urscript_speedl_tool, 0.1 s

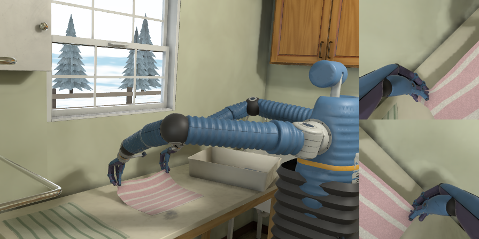R -46 622 1955, 1 100 0, -74 1 68, 0, tips 15 32 144, 24 47 143, 6 47 143, -11 41 138. L -280 621 1701, 1 100 0, 74 -1 -68, 0, tips 15 -34 144, 24 -43 143, 6 -47 143, -11 -42 137. Camera 703, 1 16 99, 100 -5 0

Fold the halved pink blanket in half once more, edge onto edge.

speedl(in_tool([0.001, 0.078, 0.089, 0.00, 0.00, 0.00]), a=5) # right
rq_move(255) # right
set_thumb([0.000, 0.000, 0.000]) # right
set_index([0.000, 0.000, 0.000]) # right
set_middle([0.000, 0.000, 0.000]) # right
set_ring([0.000, 0.000, 0.000]) # right
speedl(in_tool([0.000, -0.080, 0.086, 0.00, 0.00, 0.00]), a=5) # left
rq_move(255) # left
set_thumb([0.000, 0.000, 0.000]) # left
set_index([0.000, 0.000, 0.000]) # left
set_middle([0.000, 0.000, 0.000]) # left
set_ring([0.000, 0.000, 0.000]) # left
